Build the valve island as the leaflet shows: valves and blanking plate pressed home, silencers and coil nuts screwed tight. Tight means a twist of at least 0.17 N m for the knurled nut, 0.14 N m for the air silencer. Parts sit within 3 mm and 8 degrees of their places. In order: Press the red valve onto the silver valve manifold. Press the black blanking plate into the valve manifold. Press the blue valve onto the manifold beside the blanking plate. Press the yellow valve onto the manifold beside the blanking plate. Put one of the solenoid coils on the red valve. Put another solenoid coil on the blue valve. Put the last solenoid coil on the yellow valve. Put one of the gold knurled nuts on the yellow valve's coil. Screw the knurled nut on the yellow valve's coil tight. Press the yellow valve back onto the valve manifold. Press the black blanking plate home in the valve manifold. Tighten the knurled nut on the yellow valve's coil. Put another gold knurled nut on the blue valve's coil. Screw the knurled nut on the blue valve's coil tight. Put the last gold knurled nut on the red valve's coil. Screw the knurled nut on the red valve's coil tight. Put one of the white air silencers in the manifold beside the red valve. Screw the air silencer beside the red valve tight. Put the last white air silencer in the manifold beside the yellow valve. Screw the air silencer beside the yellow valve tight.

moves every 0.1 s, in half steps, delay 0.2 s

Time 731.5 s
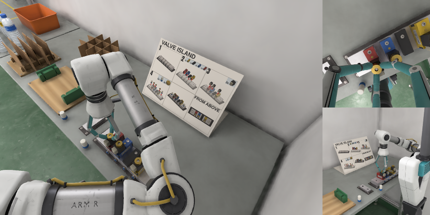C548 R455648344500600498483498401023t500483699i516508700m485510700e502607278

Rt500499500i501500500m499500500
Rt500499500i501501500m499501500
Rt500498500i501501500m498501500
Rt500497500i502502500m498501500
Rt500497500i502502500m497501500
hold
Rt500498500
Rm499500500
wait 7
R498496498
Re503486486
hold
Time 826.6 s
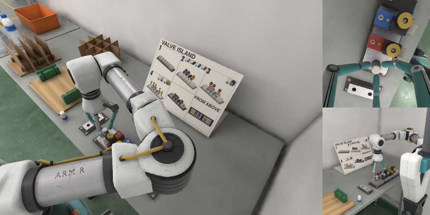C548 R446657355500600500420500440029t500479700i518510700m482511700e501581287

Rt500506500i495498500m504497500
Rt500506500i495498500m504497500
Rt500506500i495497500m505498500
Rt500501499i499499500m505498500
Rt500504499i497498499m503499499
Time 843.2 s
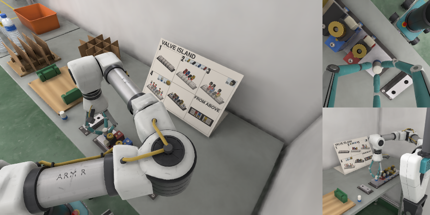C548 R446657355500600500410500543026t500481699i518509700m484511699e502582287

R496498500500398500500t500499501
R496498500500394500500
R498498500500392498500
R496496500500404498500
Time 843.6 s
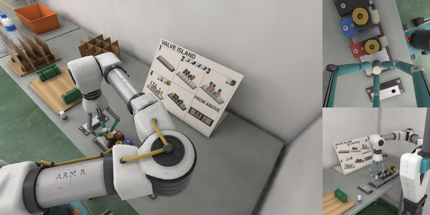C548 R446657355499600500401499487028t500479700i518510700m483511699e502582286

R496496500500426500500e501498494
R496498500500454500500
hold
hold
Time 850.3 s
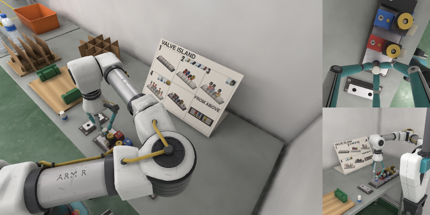C548 R446657355500600500419500442019t500484700i513507701m486508700e501582287

R498498500500618500500t500509497i489496495m509494496e501496494
R496498500500620500500i489496496m509493496
R496496500500616500500
R496496500500580500500i488495496
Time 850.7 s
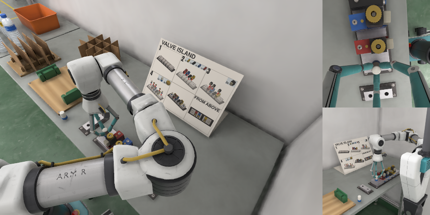C548 R446657355500600500400500502017t500486699i513507699m487509699e501582287

R496496500500540500500
Rm510492496
Rt500509497i487495496
hold
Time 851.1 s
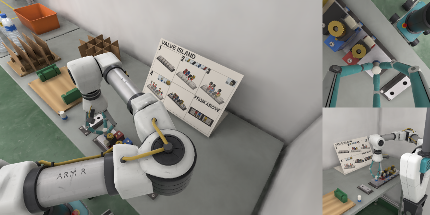C548 R446657355500600500411500545017t500485699i513507699m487508699e501582287

Rm511492496
Rt500510497i487495495m511491496
Rt500505499i493497498m506496498
Rt500500499i500500501m500501500
Rt500499500i501501500m499501500
Rt500499500i501501500m499501500
Rt500498500i502501499m498501500
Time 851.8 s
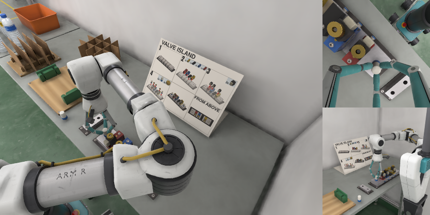C548 R446657355499600500411499545021t500483700i515508700m486509700e501582287

Rt500498500i502501500m498501500
Rt500497500i503502500m497501500
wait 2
Rt500499500m499500500
R498498500500482500500
R498500500500446500500
R498500500500414498500
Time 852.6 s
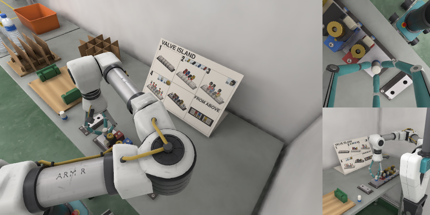C548 R446657355500600500410499544028t500479700i518510700m482510700e501582287

R498498500500398498500e501498494
R496496500500394500500
R496496500500392500500
R496498498500404500500
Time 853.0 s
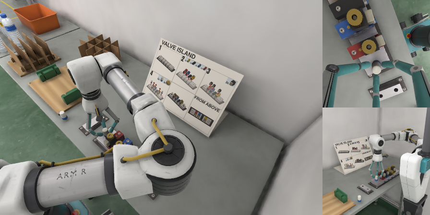C548 R446657355500600500400500496029t500479700i518510700m482510700e501582287

R498500498500426500500
R498500498500454500500
hold
hold
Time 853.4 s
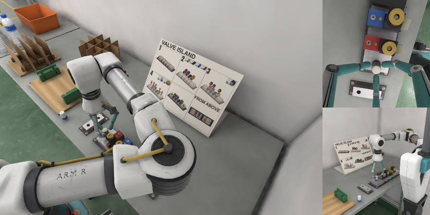C548 R446657355500600500417499444029t500479700i518510700m482510700e502583287

hold
hold
Rt500505500i494497500m505497500
hold
Rt500505500i494497500m505497500
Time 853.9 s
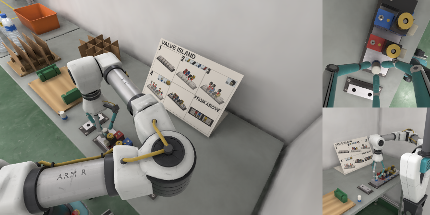C548 R446657355500600500420499440026t500480700i517509700m483510700e502583287

Rt500505500i498500500m501499500
Rt500504499i494497498m505497498
R496498500t500507497i489494495m511494496
Rt500511496i484490493m516491494
hold
R496496500500522500500i485492494m514492494
R498496500500562500500e501494494
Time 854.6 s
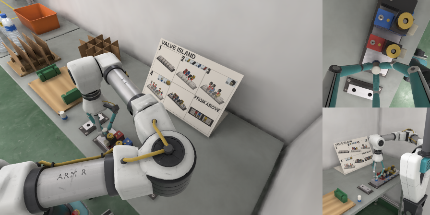C548 R446657355500600500420499440017t500485699i513507700m487507700e502583287

R498496500500596500500
R498496500500614498500
R496496500500620498500
R496496500500622500500
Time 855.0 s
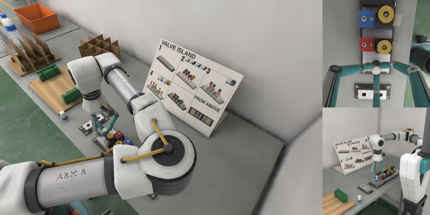C548 R446657355500600500401500484017t500485699i513506700m488508699e502582287

R498496500500600500500e499496492
R498496500500560500500t500510496i483494494
hold
Rm512489495
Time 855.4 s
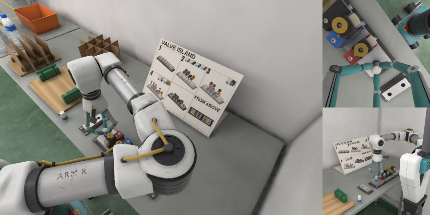C548 R446657355500600500410500543017t500485699i513506700m488509699e501582287

hold
hold
hold
hold
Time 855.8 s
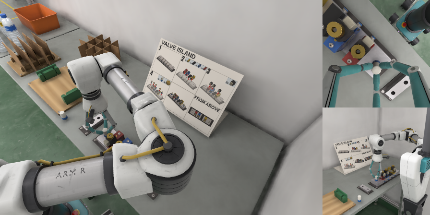C548 R446657355500600500411500545017t500485699i513507700m487508699e501582287

R498494500
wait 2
Rt500505498i491497497m507495497
Rt500499500i500499500m500499500
Ri501500500m499500500
Rt500499500i501501500m499501500
Rt500498500i501501500m498501500
Rt500497500i501501500m498501500
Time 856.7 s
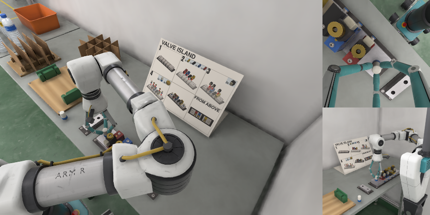C548 R446657355500600500411500545021t500483699i516508700m486509700e501581287

R496498500i502501500m497501500
Ri503502499m497501500
Rt500499500i502502499
hold
R498498500500480500500
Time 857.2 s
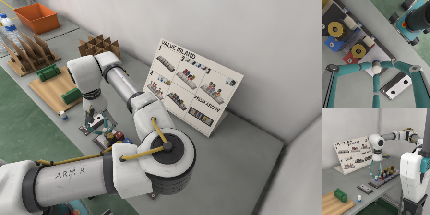C548 R446657355500600500411500545027t500481699i518509700m482510700e501581287

R498498500500444500500t500499501
R498498500500414500500
R496498498500398500500
R496498498500394500500
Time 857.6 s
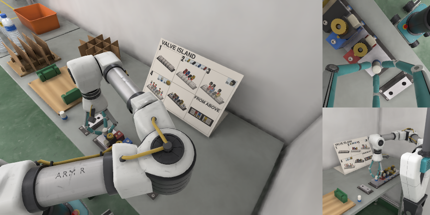C548 R446657355500600500404500527029t500479700i519510699m482510700e501582287

R496498498500392500500e501500492
R498498500500404500500
R498498500500426500500
R496500500500454500500
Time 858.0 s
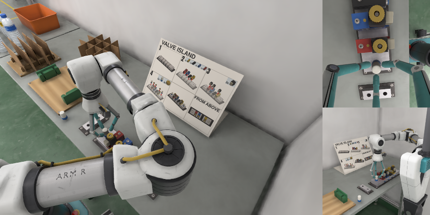C548 R446657355499600500407499463029t500479700i519510699m482510700e501582287

hold
R496498500
hold
hold
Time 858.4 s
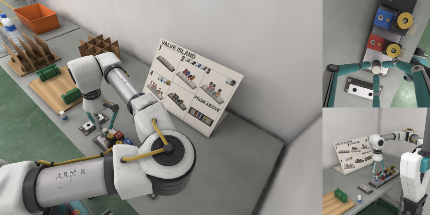C548 R446657355499600500420499440029t500479700i519510699m482510700e501582287

Rt500506500i496498500m505497500
hold
R498498500t500506500i496498500m505497500
Rt500502500i496498500m505497500
Rt500502499i499500500m502499499
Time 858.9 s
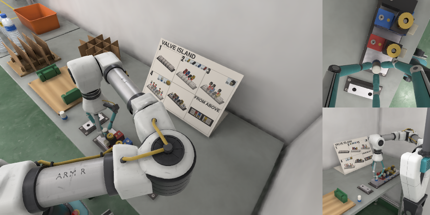C548 R446657355499600500420499440020t500484700i515509700m486508700e501582287

Rt500506498i494497498m507496497
Rt500510497i489493496m512493495
Rt500512496i486491494m515491494
R498498500500522498500
R498498500500562498500m515492494
R496496500500596500500e501496494
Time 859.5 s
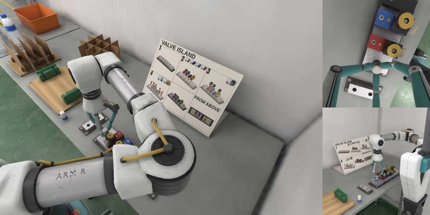C548 R446657355500600500418499442017t500486699i514508699m487507700e501582287

R496496500500614500500m514491494
R498496498500620500500
R496496498500622500500i485494494
R496496498500600500500
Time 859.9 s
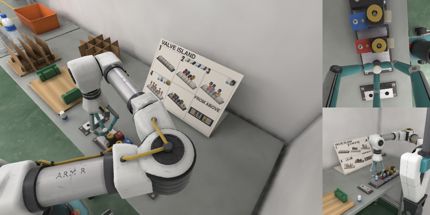C548 R446657355500600500400500502017t500486699i515507699m489508699e501582287

R496496500500558500500
hold
hold
R496496500500502500500i485494495m512490495
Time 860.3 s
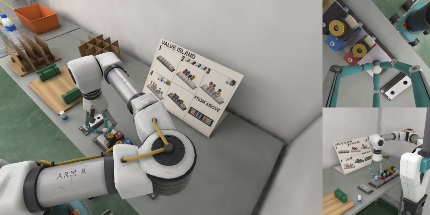C548 R446657355500600500411500545017t500486699i514507699m488508699e501582287

hold
hold
hold
Rt500506498i492497497m507495497
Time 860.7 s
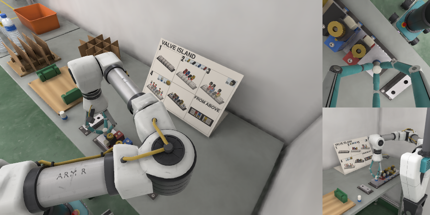C548 R446657355499600500411500545019t500485700i516508700m487508700e501582287

Rt500501500i500500501m501500500
Rt500499500i501500500m499500500
Rt500499500i501501500m498501500
Rt500498499i501501499
Rt500498500i502502500m498501500
Rt500496500i503502500m497502500
Ri501501500m497502500
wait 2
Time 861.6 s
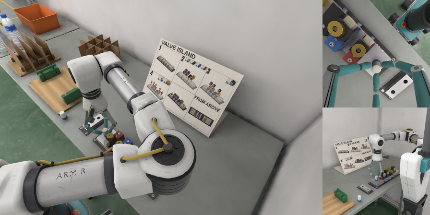C548 R446657355499600500411499545028t500479700i518510699m483510700e501582287

R496498500500480498500m499500500
R496498500500444498500e501496494
R496498500500412500500
R498498500500398500500
R498500498500394500500
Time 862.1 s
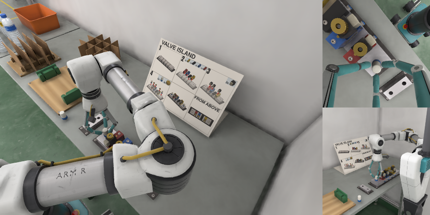C548 R446656355500600500404500527029t500479700i518510699m482510700e501582287

R498498500500392500500
R498498500500404500500e503498492
R498496500500428500500
R498496498502456500500
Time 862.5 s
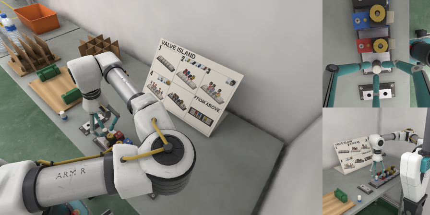C548 R446657355500600500407499463029t500479700i518510699m482510700e501583287

R496496498500478500500
hold
hold
hold
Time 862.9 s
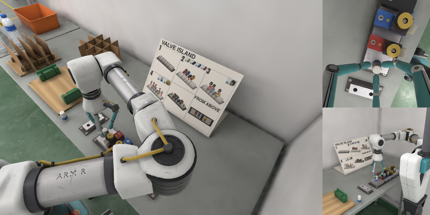C548 R446656355500600500420500440029t500479700i518510699m482510700e501582287

hold
hold
hold
R498500500
hold
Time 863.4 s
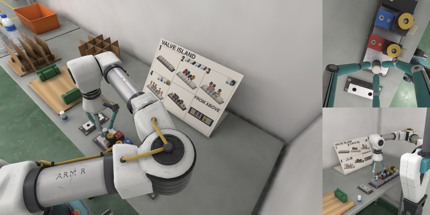C548 R446656355500600500420499440029t500479700i518510699m482510700e501582287

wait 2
Rt500503500i498499500m503499500
Rt500505500i496498500m505498500
Rt500505500i496498500m505498500
Rt500505500i496498500m505497500
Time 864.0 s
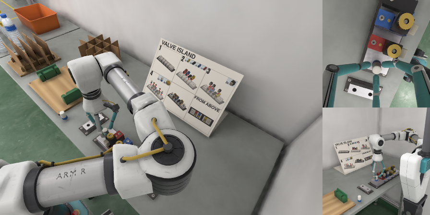C548 R446657355500600500420499440026t500481700i517509699m483510700e501582287

Rt500505500i500501500m501499500
Rt500502499i498499499m503498499
Rt500505497i492496497m508495496
Rt500509496i487492495m514492494
R496498498500506500500t500507498i490494497m511494496
R496498498500542500500
